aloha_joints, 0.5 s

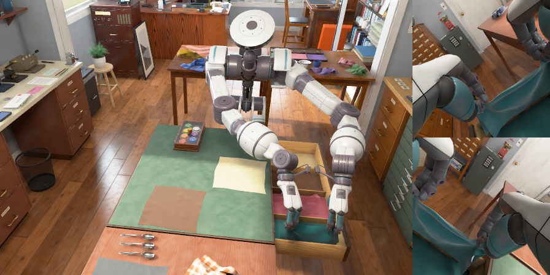R joints 117 -9 -87 35 47 -52 50, 1045 216 848, 18 0 -98, 98 12 18, 0, tips 22 57 150, 25 74 154, 6 65 151. L joints 107 42 -68 62 62 -46 15, 1042 378 849, 19 0 -98, -98 11 -19, 0, tips 17 -56 150, 31 -66 153, 5 -70 153. Torso joints 325. Base. Camera 1984 13 1849, -83 -12 -55, -14 99 0
[1.868, 0.732, -1.187, 1.075, 1.083, -0.810, 0.254, 0.00, 0.017, -0.056, 0.150, 0.031, -0.066, 0.153, 0.005, -0.070, 0.153, 2.042, -0.159, -1.512, 0.614, 0.819, -0.915, 0.871, 0.00, 0.022, 0.057, 0.150, 0.025, 0.074, 0.154, 0.006, 0.065, 0.151, 0.325, 0.000, 0.000, 0.000]

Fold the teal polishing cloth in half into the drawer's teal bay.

[1.824, 0.738, -1.183, 1.091, 1.053, -0.775, 0.278, 0.00, 0.026, -0.084, 0.136, 0.029, -0.048, 0.144, 0.006, -0.061, 0.148, 2.002, -0.144, -1.525, 0.654, 0.768, -0.904, 0.924, 0.00, 0.027, 0.084, 0.137, 0.029, 0.047, 0.144, 0.007, 0.061, 0.149, 0.325, 0.000, 0.000, 0.000]
